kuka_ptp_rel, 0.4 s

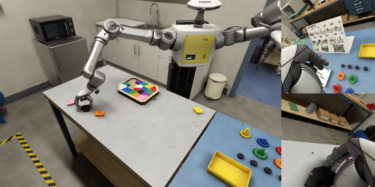R joints 56 106 -97 81 -111 46 -85, 378 -808 869, 0 -2 -100, 7 -100 2, 50, tips 13 18 134, 26 84 135, 7 84 135, -11 43 66. L joints 103 61 -68 119 80 -89 80, 616 117 1240, 0 0 -100, -100 0 0, 104, tips 9 10 133, 25 -112 135, 7 -113 135, -11 -113 131. Torso joints 705. Base. Camera 1199 -511 1543, -81 7 -58, 9 100 0

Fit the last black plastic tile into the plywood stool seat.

R: PTP_REL {A1 2.74, A2 4.73, A3 3.67, A4 5.67, A5 0.80, A6 10.86, A7 3.26}
R: GRIP(35.0)
R: SET_thumb({thumb_x -1.0, thumb_y 0.0, thumb_z 0.0})
R: SET_ring({ring_x 0.0, ring_y 1.2, ring_z -3.7})
L: PTP_REL {A1 -0.01, A2 0.06, A3 0.02, A4 0.03, A5 0.02, A6 0.01, A7 -0.02}
